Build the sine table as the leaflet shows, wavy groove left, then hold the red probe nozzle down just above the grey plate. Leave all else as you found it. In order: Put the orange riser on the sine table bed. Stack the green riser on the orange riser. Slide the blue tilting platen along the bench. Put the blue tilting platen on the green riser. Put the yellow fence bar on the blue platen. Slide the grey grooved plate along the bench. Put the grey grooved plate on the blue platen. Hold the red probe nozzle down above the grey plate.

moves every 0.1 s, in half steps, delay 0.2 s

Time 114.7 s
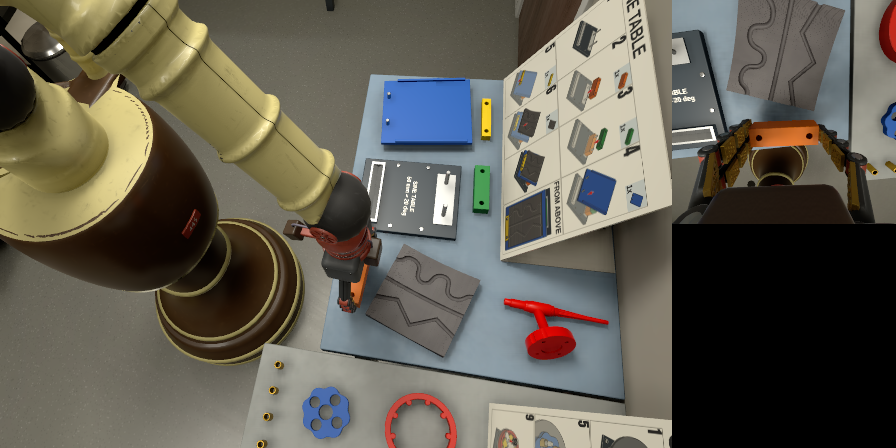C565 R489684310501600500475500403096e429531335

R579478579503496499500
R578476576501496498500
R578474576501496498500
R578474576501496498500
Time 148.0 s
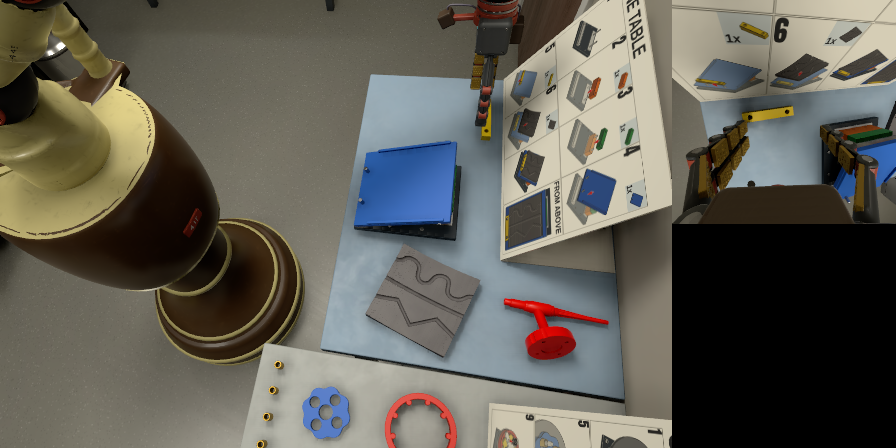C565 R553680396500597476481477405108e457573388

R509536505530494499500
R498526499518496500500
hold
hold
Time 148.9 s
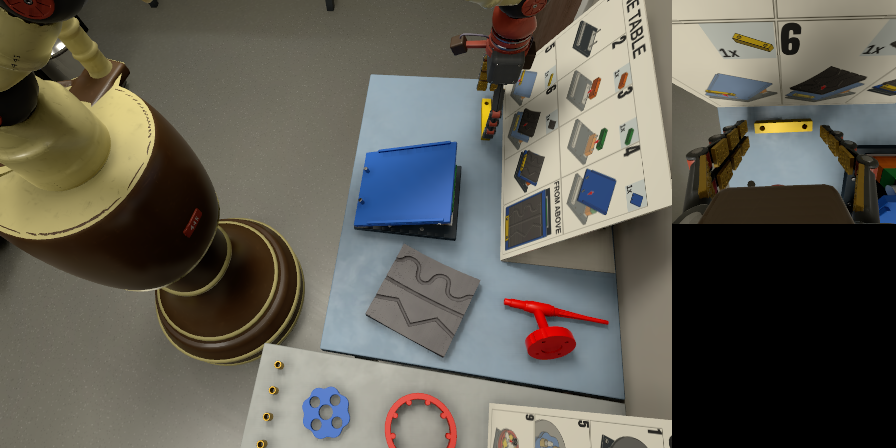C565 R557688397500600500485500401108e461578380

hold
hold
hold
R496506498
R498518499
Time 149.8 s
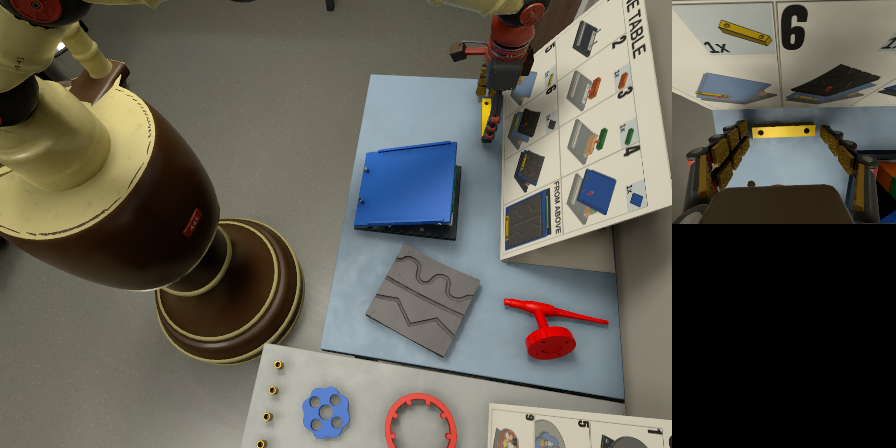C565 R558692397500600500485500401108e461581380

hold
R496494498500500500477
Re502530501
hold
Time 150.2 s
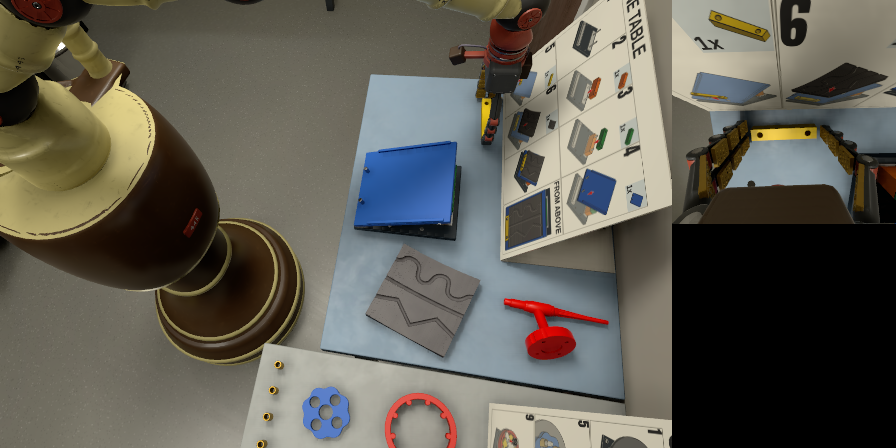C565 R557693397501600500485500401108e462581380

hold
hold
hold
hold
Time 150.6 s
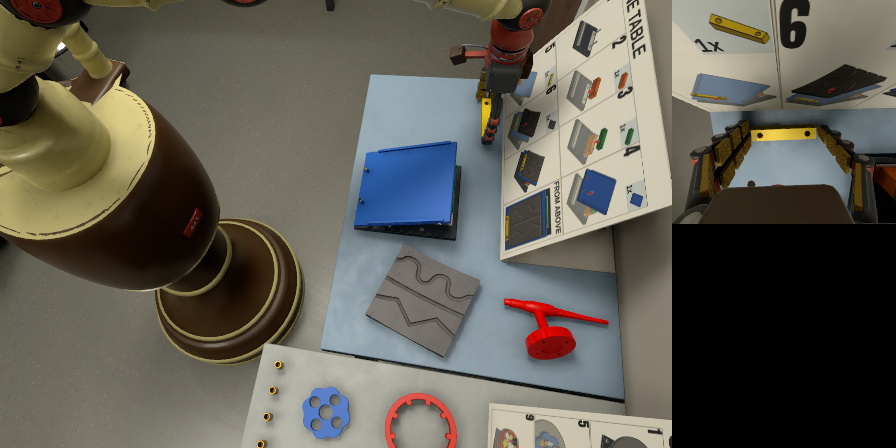C565 R558693397500600500485500401100e461582380

hold
R494492499
R488466496500500496500
R477436493499502493500
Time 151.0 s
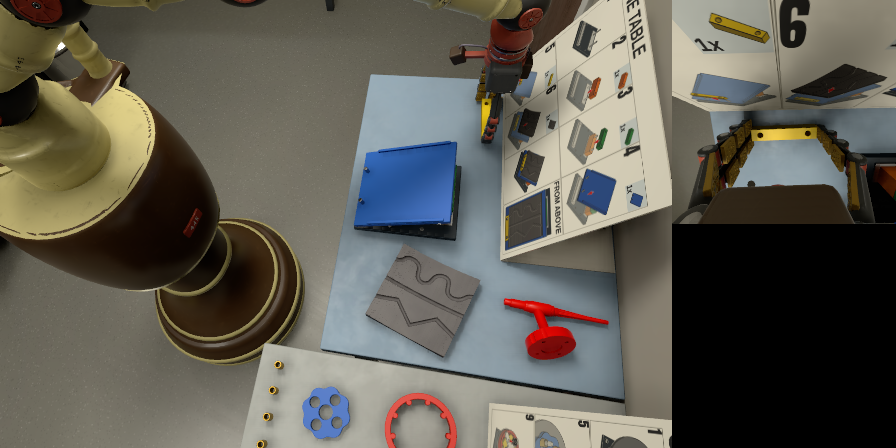C565 R558693397500600500485500401096e461582380

R451420486498502490500
R421430480497502492500
R403442475497500492500
R399444473497500492500
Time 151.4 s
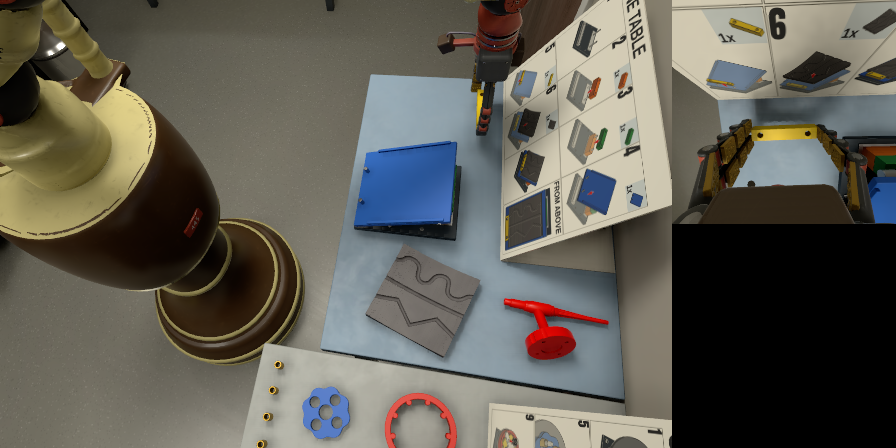C565 R553684396505600500484500401096e455569379

R397444472497500492500
R396446471497502492500
R394450466498502490500
R392458460498502490500
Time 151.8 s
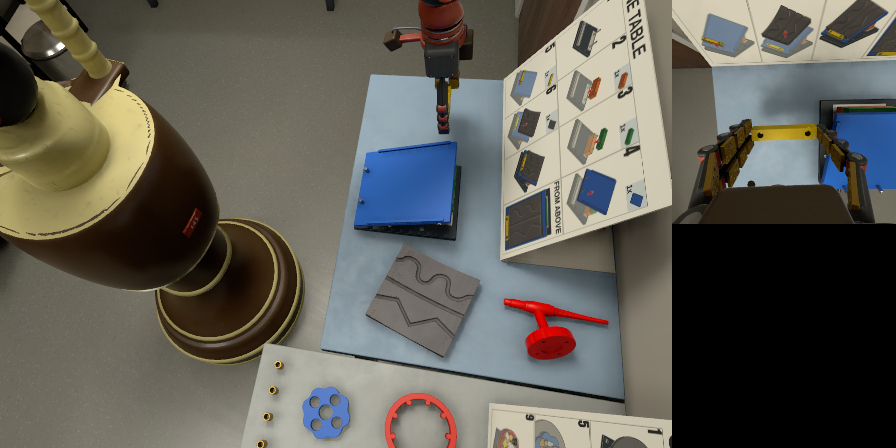C565 R531672390513599498484500401096e437548376

R395470451498502490500
R397482443497502489500
R404500433497502489500
R410516425497502489500
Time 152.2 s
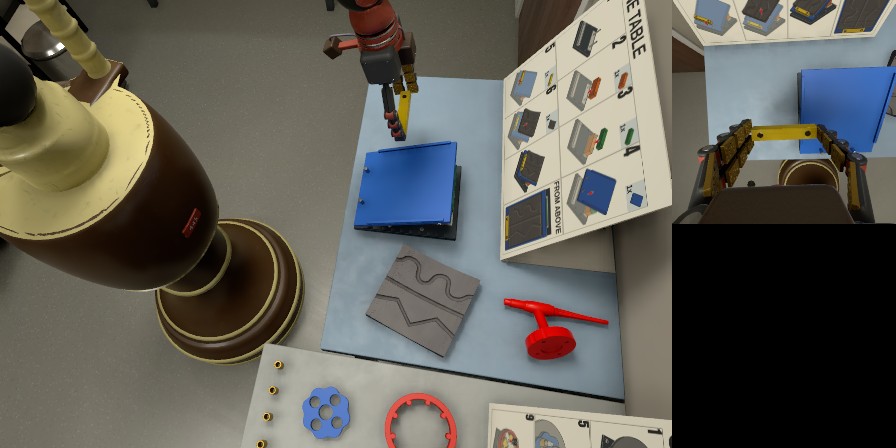C565 R510665382522598497483501402096e417533372

R425536419497502489500
R438550419497502487500
R459558432497500489500
R479556449
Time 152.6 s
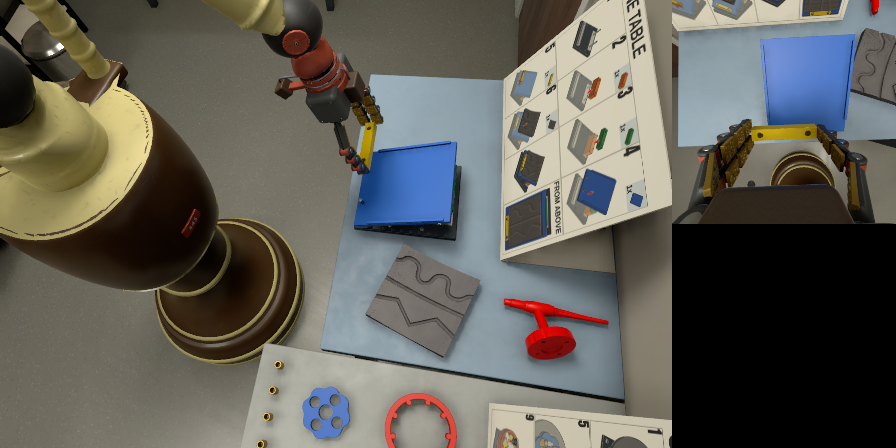C565 R494670367530595495482501402096e402528366

R492538471497500496500
R499516488
hold
hold
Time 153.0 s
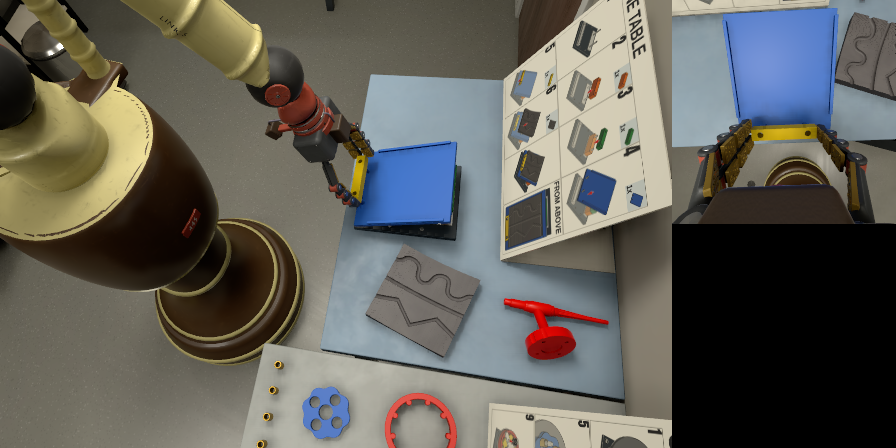C565 R490680359534594494482500402096e403532363

hold
hold
hold
R501496498
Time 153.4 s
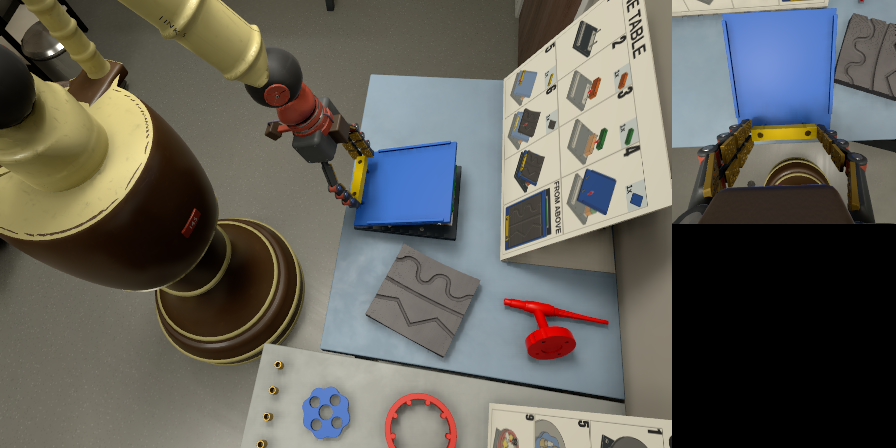C565 R490680358535594494482500402096e402532363

hold
hold
hold
R496500498
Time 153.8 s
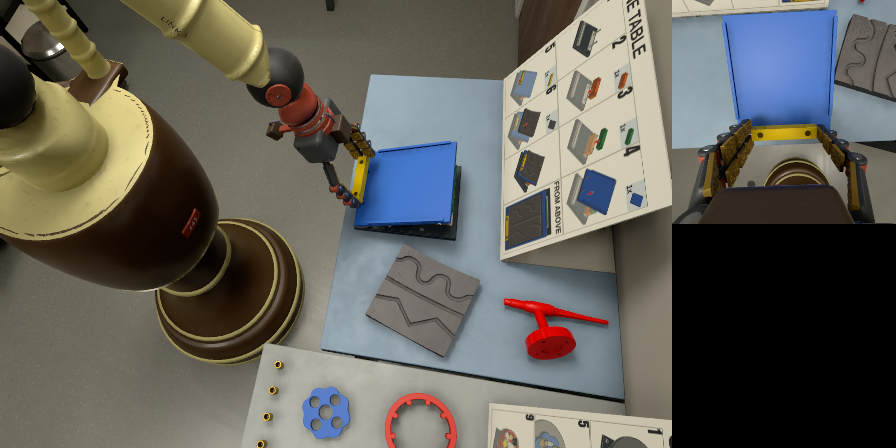C565 R490680358534594494482500402096e403532363

R498502499499502502500
R498506499
R500506500
R500508500
R501504498
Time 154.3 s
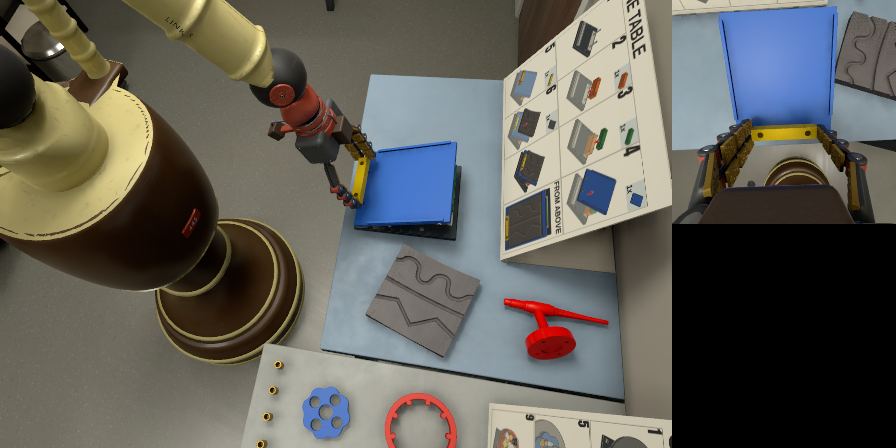C565 R491681358534594493481500402096e403533363

R498502499
hold
hold
hold
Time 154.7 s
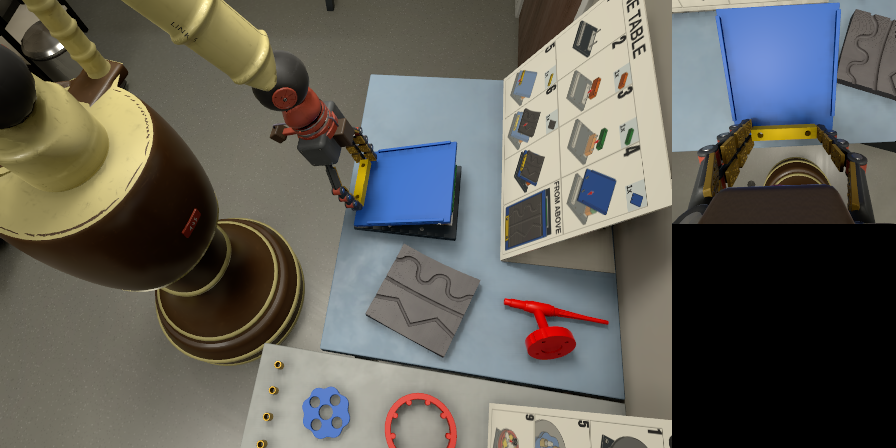C565 R491683358534594493481499402096e404534363

hold
R501506498503500499500
R504514497
R502512496
R499504497
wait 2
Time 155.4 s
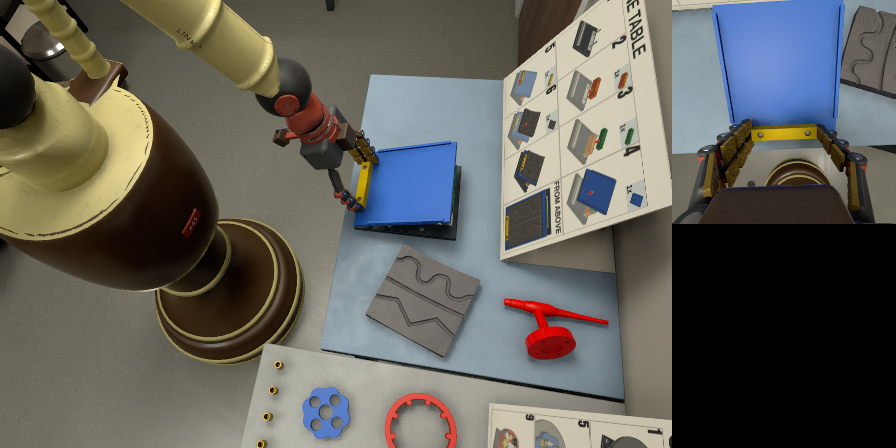C565 R492685358534594494481501402096e407535362

R498498499500498500514
R498498499500498500512
hold
hold
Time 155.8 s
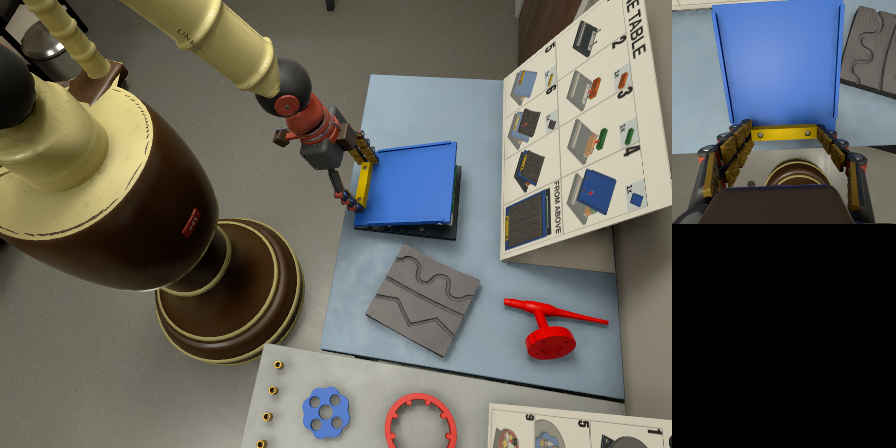C565 R492685358534594494482500402096e407535362

hold
hold
R496492498501502498509
R490470497
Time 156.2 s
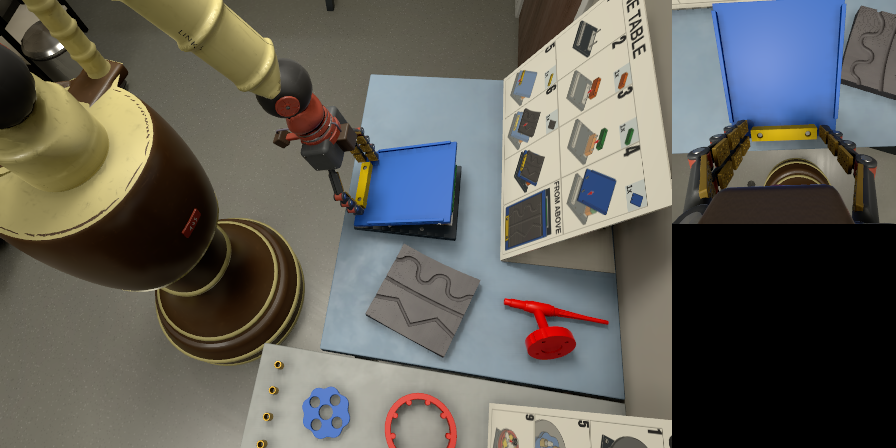C565 R492685358534594494482500402108e407535362

R485446490502502501500
R495430461502506505500
R511432431503510511500
R526440410505514516500
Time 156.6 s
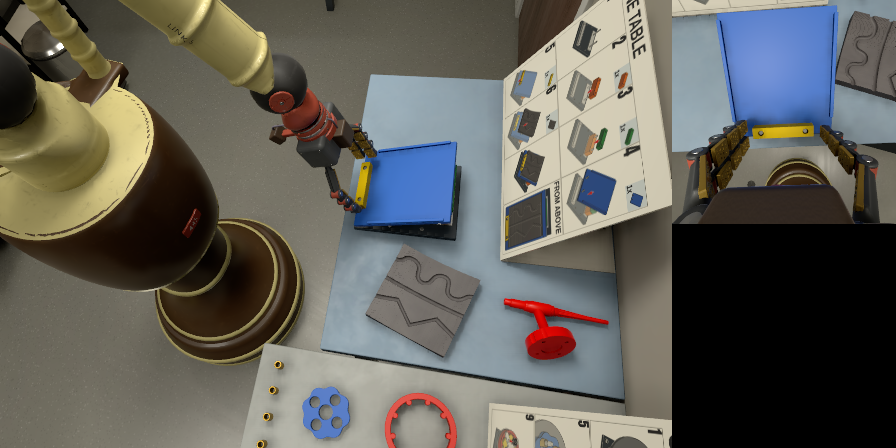C565 R491680357534594494481501402108e404532362

R531452404507516517500
R536468399504518518500
R539484398504518518500
R545506399504518518500
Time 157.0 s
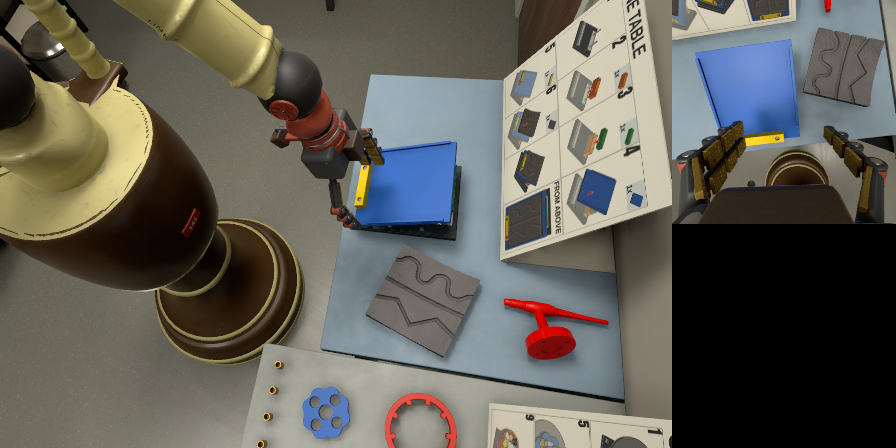C565 R494670344527596495474502403117e406526356

R548522401503516515500
R549538408503516515500
R550548416503516513500
R549558422503514513500
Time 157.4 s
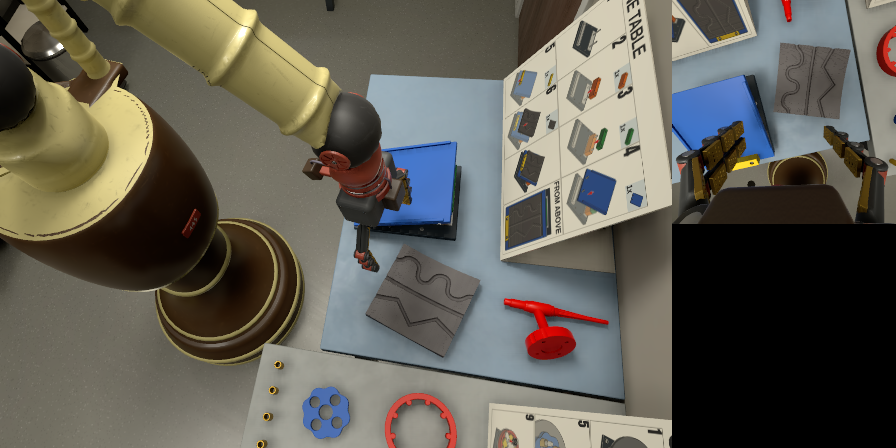C565 R504669322513599497461502408117e419532346

R546562427503512511500
R534562448503510508500
R519558467500508504500
R505536489
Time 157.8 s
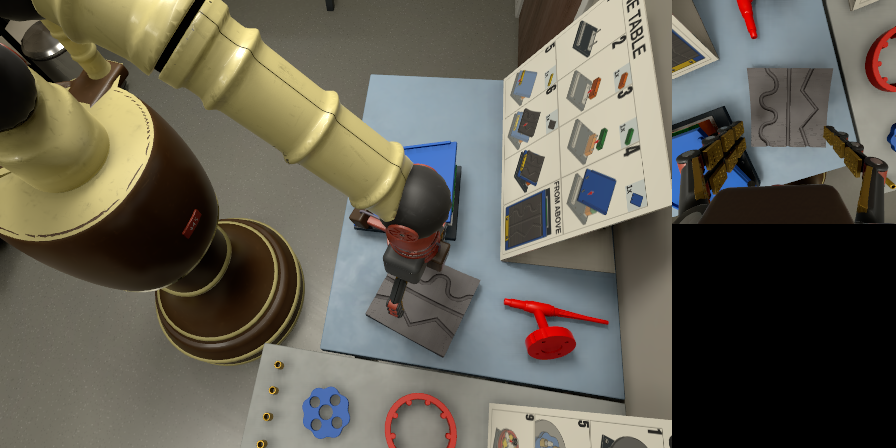C565 R513679308504600499453501412117e434547335

R499512497
hold
hold
hold
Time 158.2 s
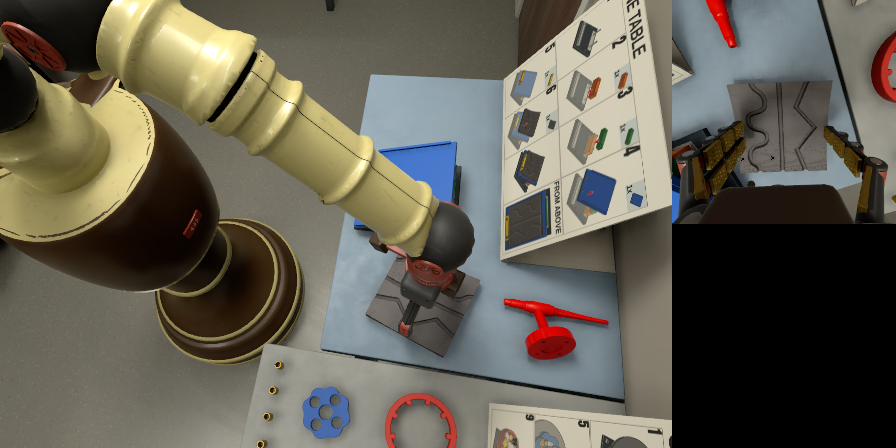C565 R517689302500600500449500414117e439554332

hold
R499510502
R498522504
R496530503
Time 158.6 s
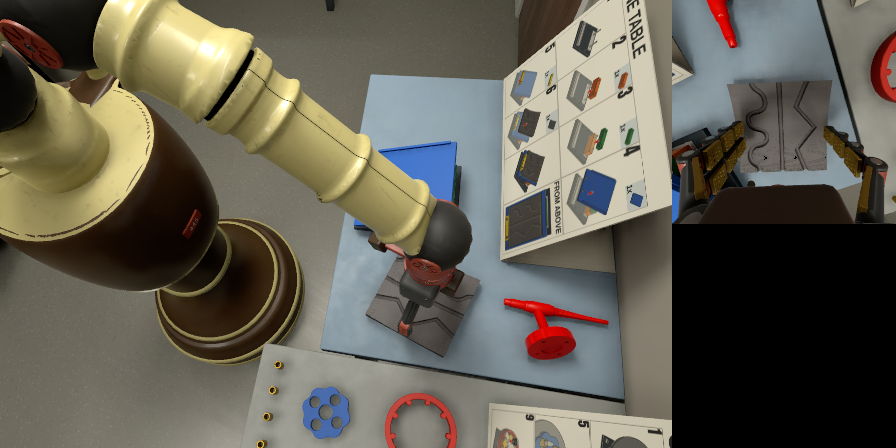C565 R517689302500600500449500414117e439555332

R497522501
R495512502500498500500
R487506503500494500500
R480506503500486500497
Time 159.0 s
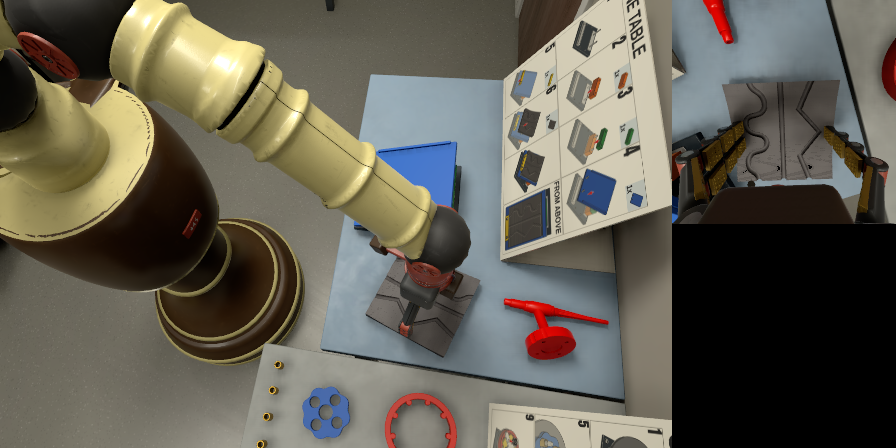C565 R517694302501600500449500414118e441557332

R473506504500478500500
R468504506499472502500
R461504507499466502500
R456504507499462502500
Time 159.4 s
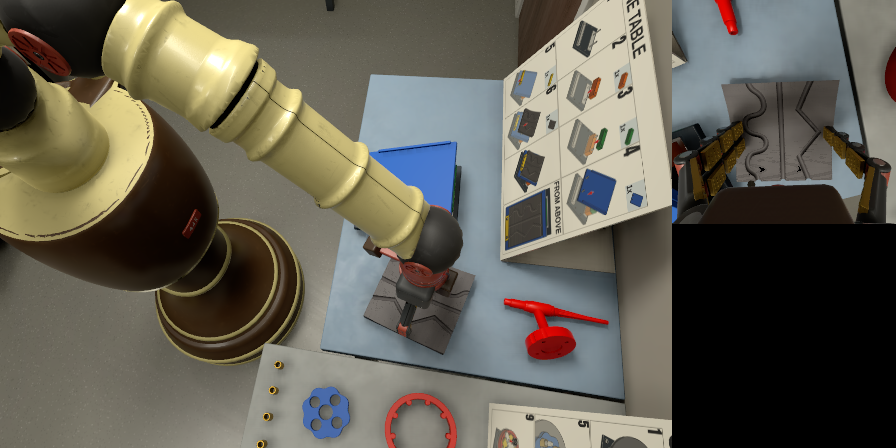C565 R516694303501600500455501411119e440556332

R453504508499460502500
R452504507499458502500
R452506507499458502500
R452506507499458502500
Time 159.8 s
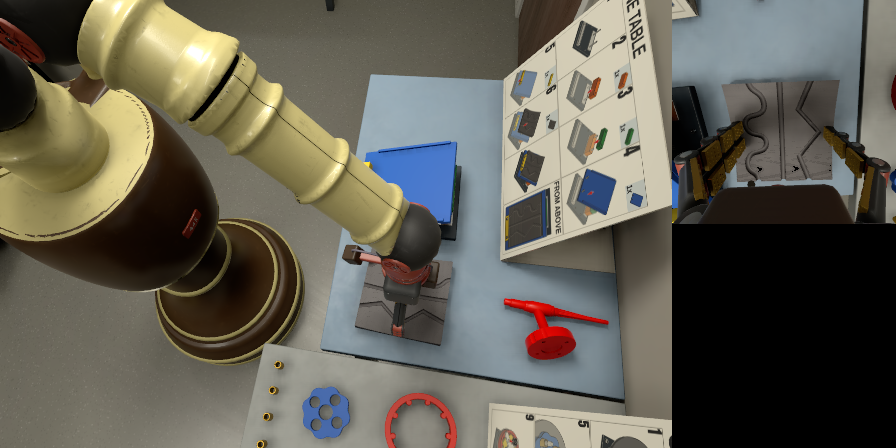C565 R508694304501600500480500402118e436553333

R452506507499458502500
R452506507499458502500
R451506508499458502500
R451506508500458500500
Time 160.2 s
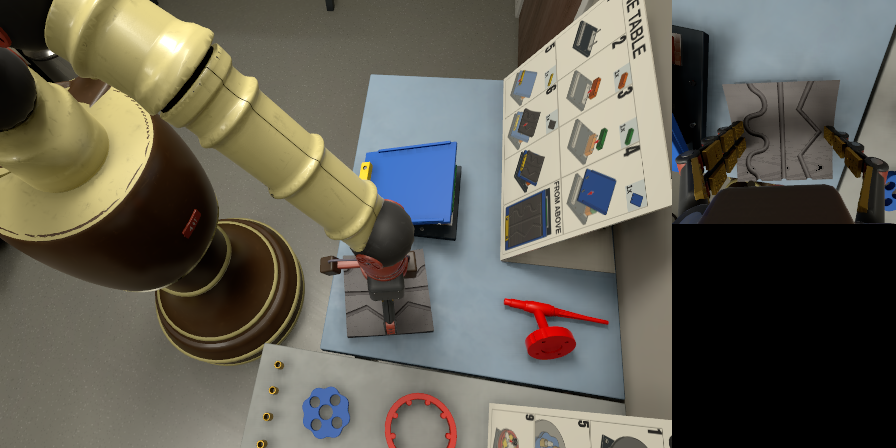C565 R500694306501600500508500400117e432549333

R453506509500458500500
R453506509499458502500
R453506509499460502500
R453506508499460502500
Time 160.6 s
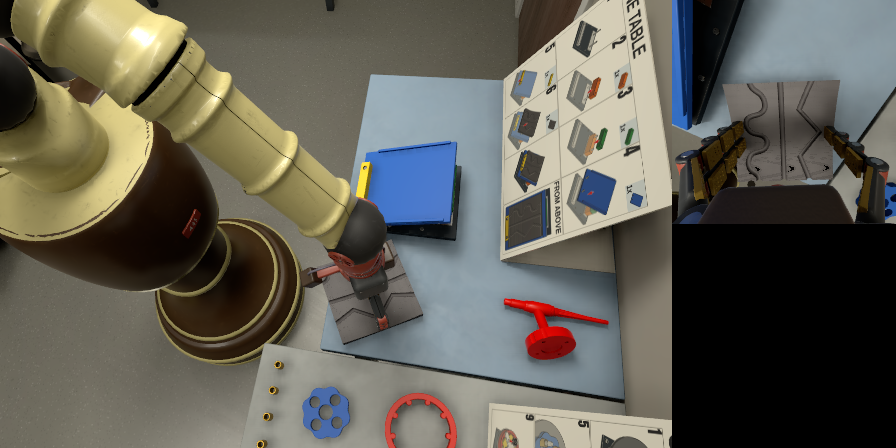C565 R492694307501600501536500407118e428546334

R454506506499462502500
R461506505500468500500
R468506506500474500500
R473506504499480502500
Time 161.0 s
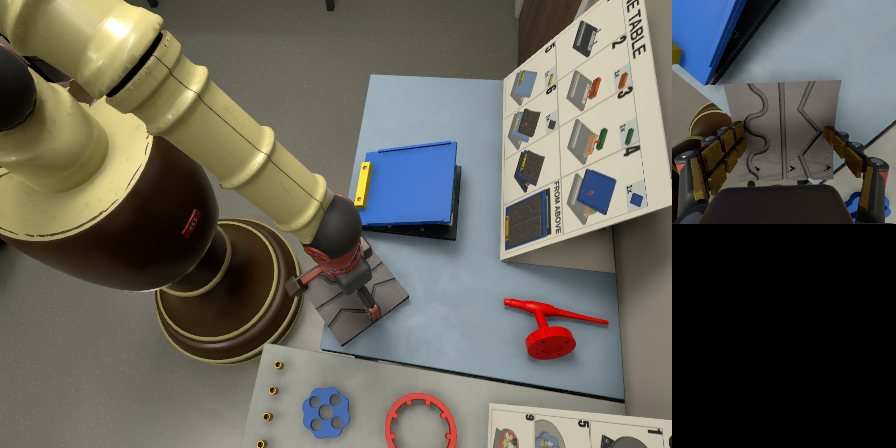C565 R484694309501600501560500420117e424543335

R480506503499488502500
R486506502500494500500
hold
R491506500
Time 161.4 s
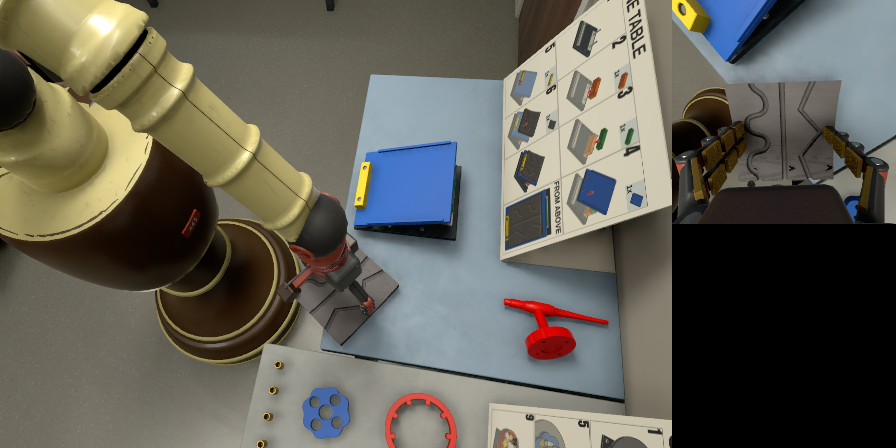C565 R480694310501600501570500429117e422541335

hold
hold
R493494501496500498500
R491482500493500496490
R489470503488500494490
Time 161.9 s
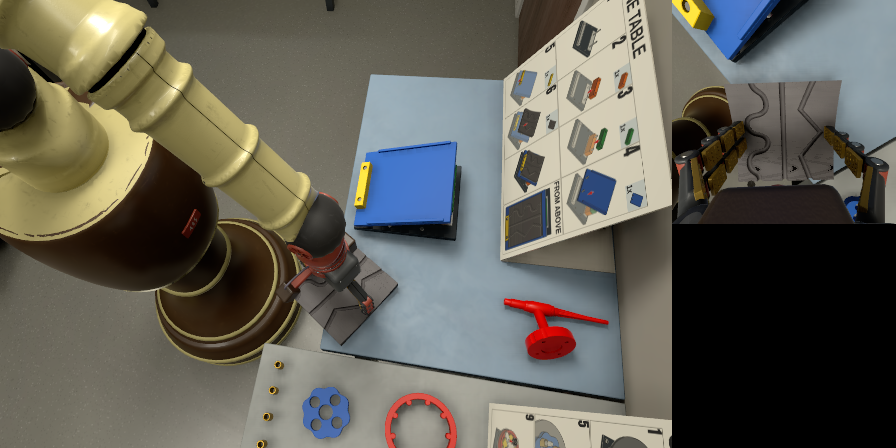C565 R480694310501600501571500430117e422541335

R485462508480500490460
R475466519473500486460
R467474526471500483460e457474550
R465482529472500481460
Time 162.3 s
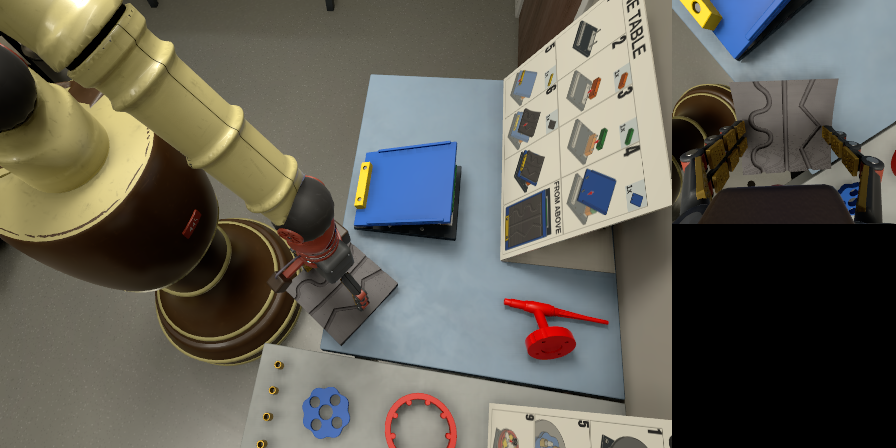C565 R478690310505600493571492430111e417537340

R470484527473500482460
R469488525473500482460
R471488521476500481460e420528542
R472490519477500479460
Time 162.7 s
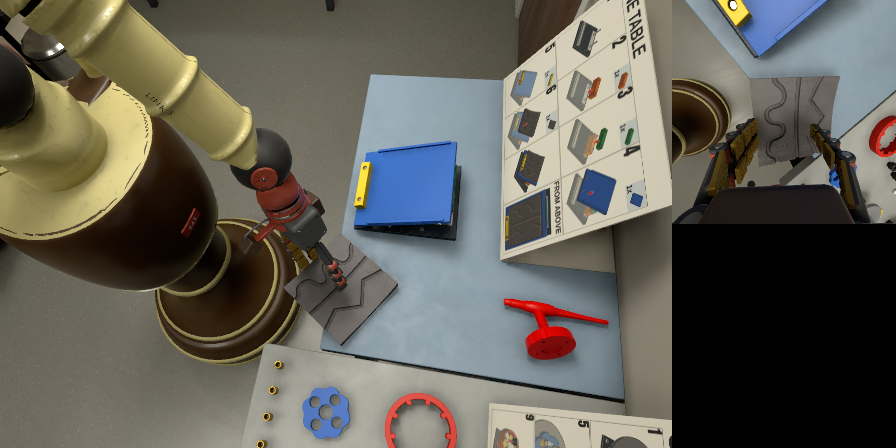C565 R472686316517595474569470434077e404534351

R475494519477500479468e433526531
R473494518476500477500e453520525
R469498520475500474500e487506520
R474500520474498471500
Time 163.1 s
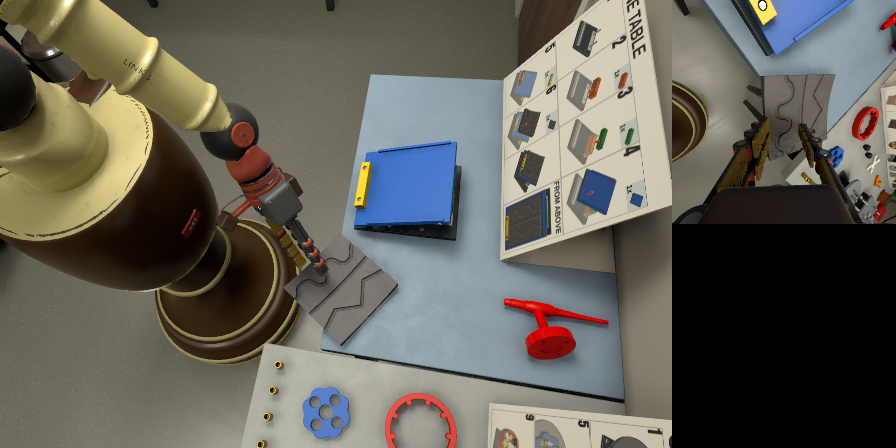C565 R468684320528587460564452440045e386540359

R477504519473496468500
R478510516476496468500
R480514512477496466500
R485520508479496467500
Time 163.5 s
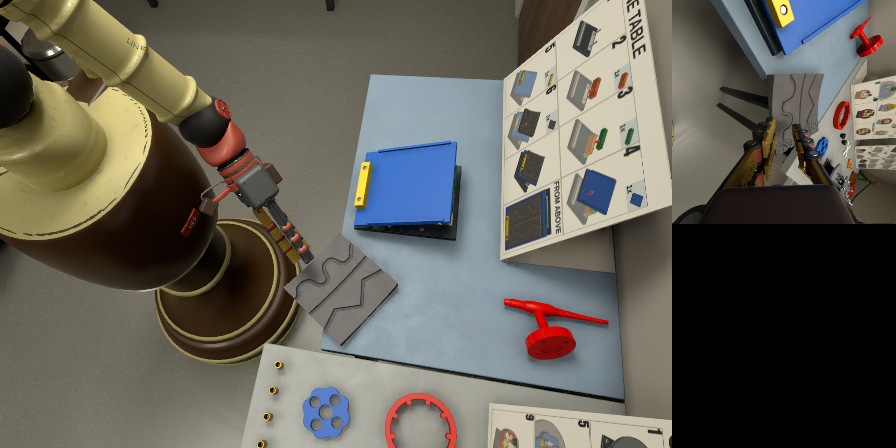C565 R462685325545570445552429453026e385542363

R486524506482496469500
R490524502484496474500
R491516500489496481500
hold
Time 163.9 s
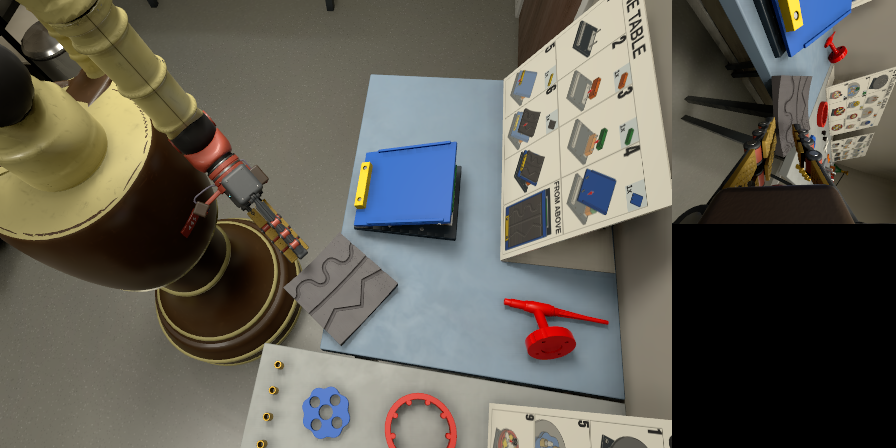C565 R459689327560550438536414465026e401551368

hold
hold
hold
R500504496491502491500
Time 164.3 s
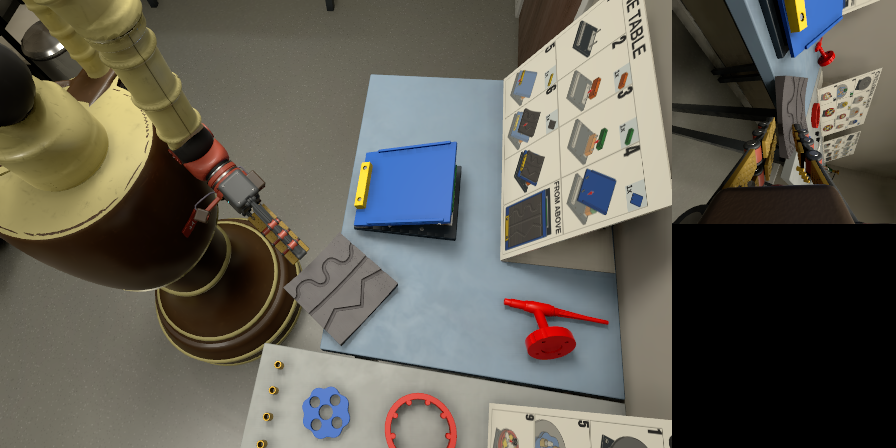C565 R459691327565542437529409470026e408558370

R503510495481502481500
R501518494474500476500
R504516493473500475500
R500516491473500473500
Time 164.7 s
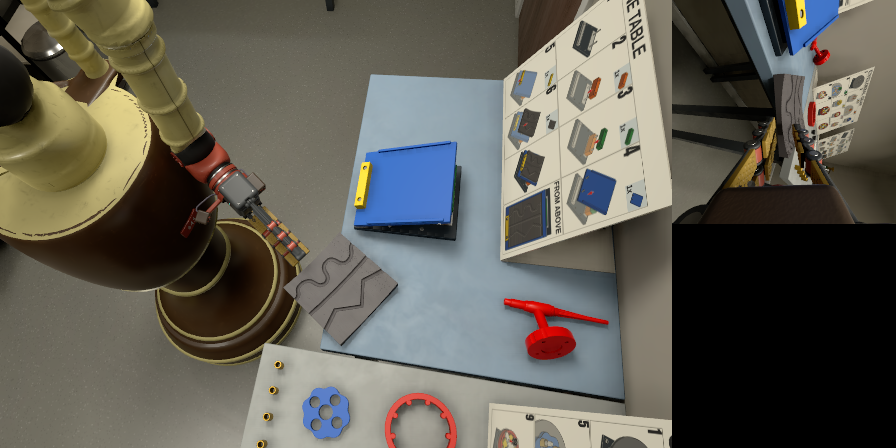C565 R459692327567535434524406475026e413564372

R501514489473500473500
R509512482478500477500
R522506471485500486500e559566472
R530502464493500492500e567534458
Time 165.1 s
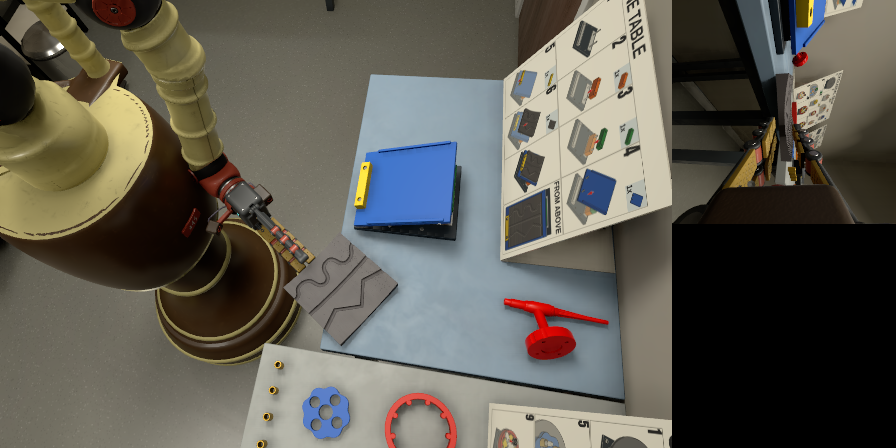C565 R460695325570513430509401491026e424585376

R533500463e559514456
R522496475e530504468
hold
hold
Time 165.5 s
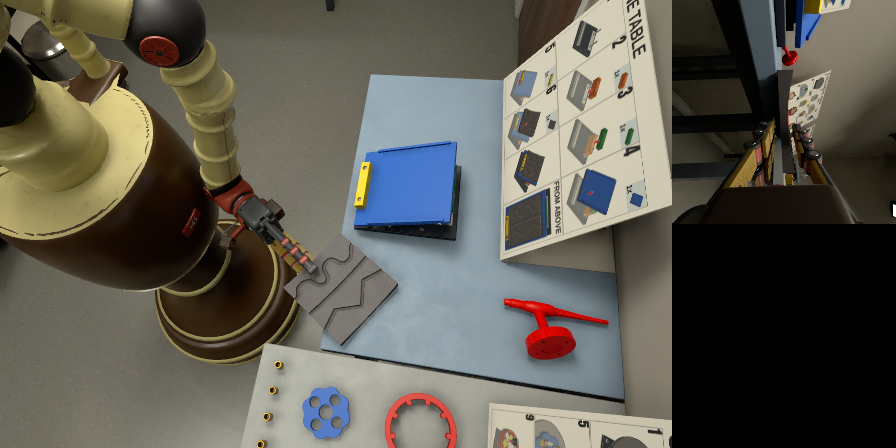C565 R466697319571500429500400500026e434595370

R497498501500500500474
hold
hold
R498496499
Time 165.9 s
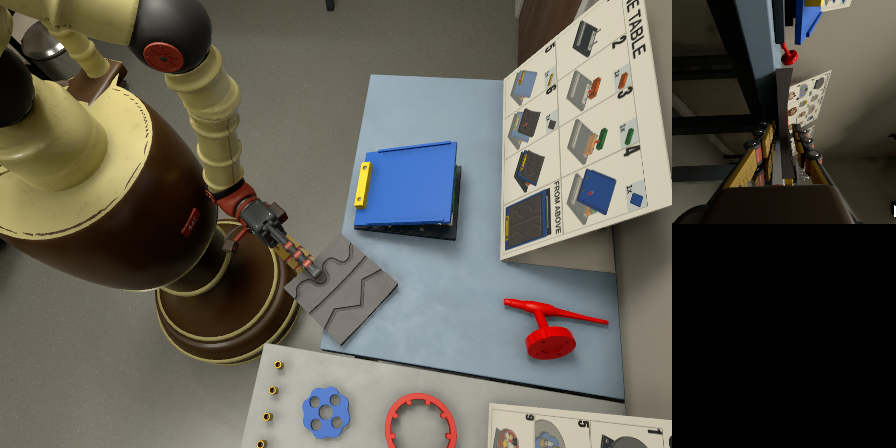C565 R467697318571500429500400500026e436594368

hold
hold
hold
hold
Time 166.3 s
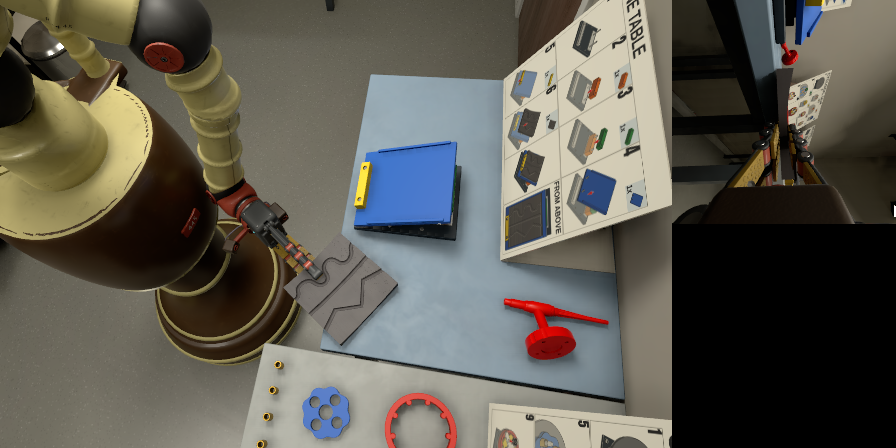C565 R467697318571500429500400500011e436594368

R498494499
R498474504501506498500
R502448510503514495500
R517430533503522490500
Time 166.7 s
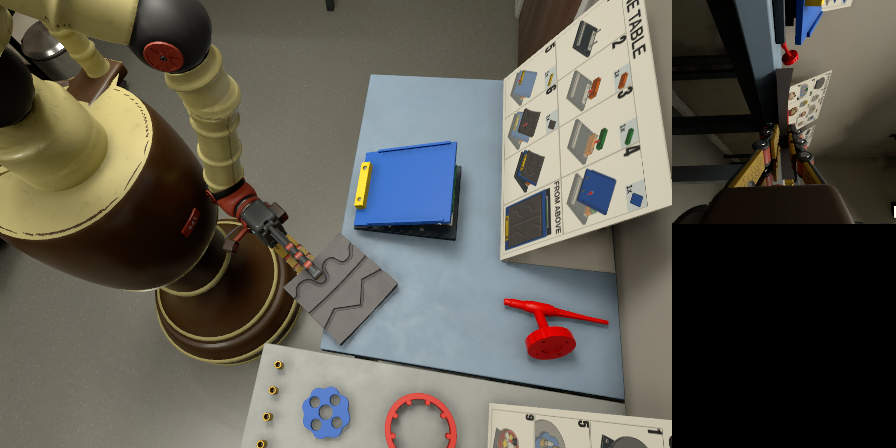C565 R467697318570500429500400500010e435594368

R530428556502528487500
R543436578503532486500
R547446587505534487500
R552454592506534488500
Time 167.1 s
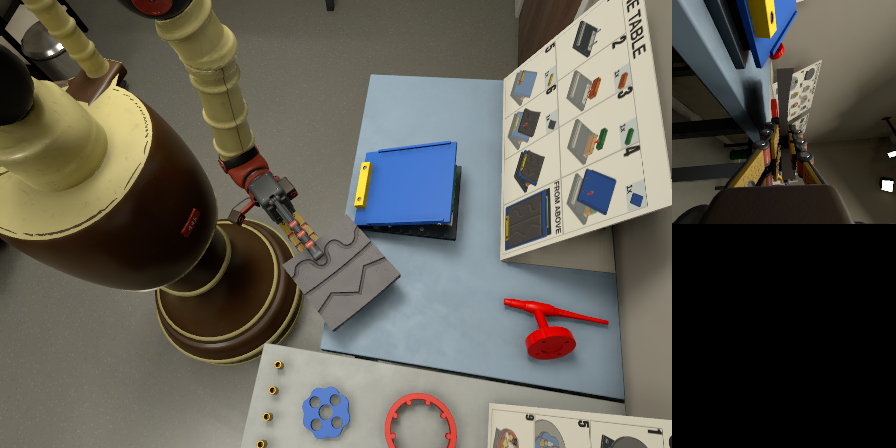C565 R471685325558498419494400498010e434583380

R555458591506534488500
R559464591505534487500
R563470588505534487500
R565476587505534487500
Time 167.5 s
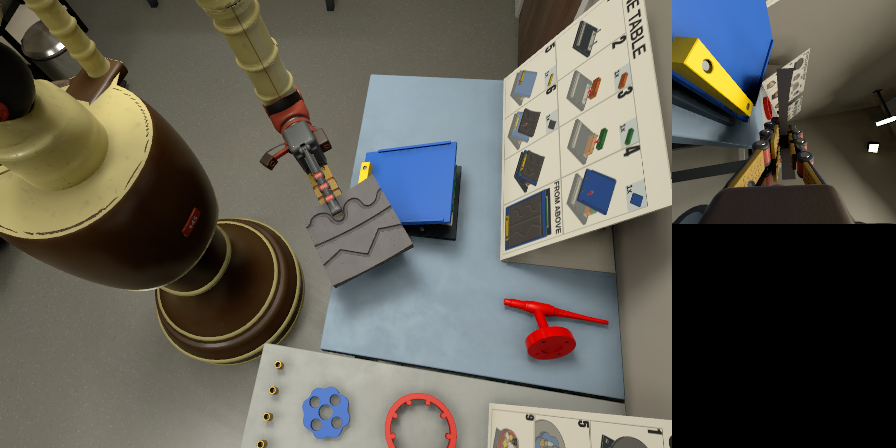C565 R480677341540498408487401497010e432576396

R568480587506534488500
R569486585506534488500
R570492583505532487500
R571498577505530487500
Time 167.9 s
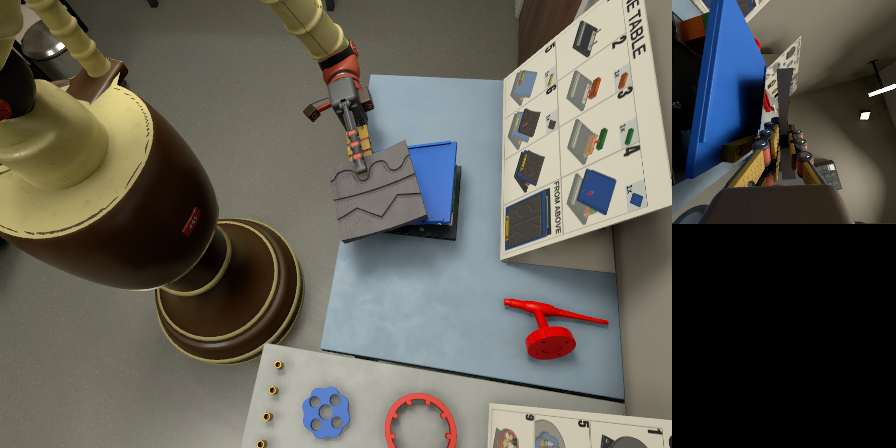C565 R495673361513499401476403497010e438581404

R571502572504528488500
R560512558503526490500
R547526540502520492500
R527522518501512494500
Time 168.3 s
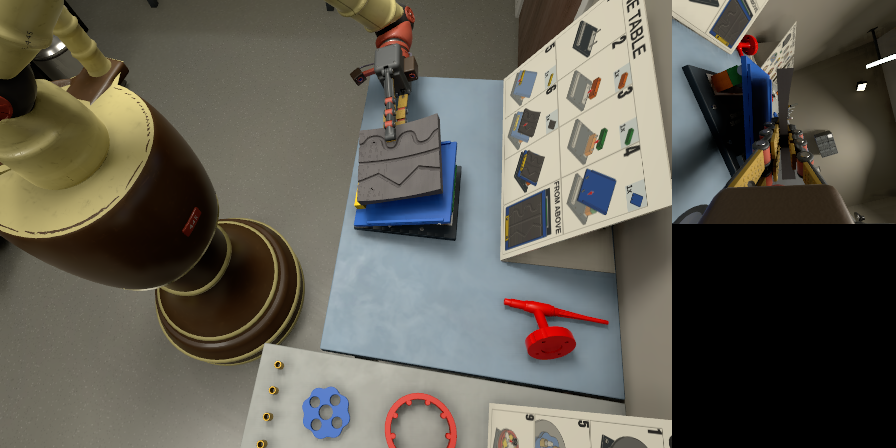C565 R510673377491503400468405500010e447595409

R511508505e505554498
hold
R495494497
hold
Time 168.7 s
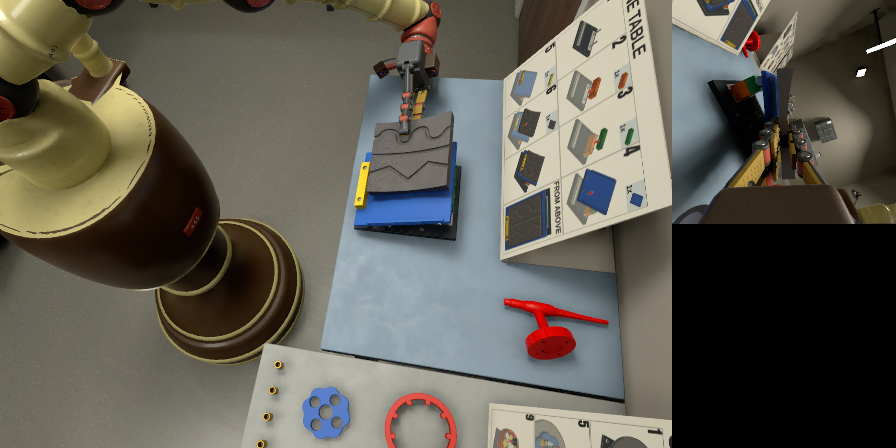C565 R515678381484504401465406502010e452609410

R498500499
R496506498497500501500
R493510496
R491510495497500501500
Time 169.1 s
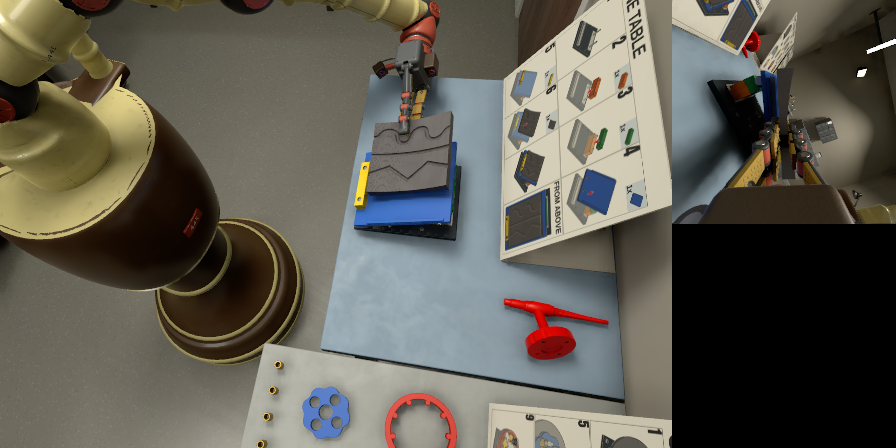C565 R515677381484504401465406502011e452610410

R493508496
R490504497
R490502497500500500516
hold
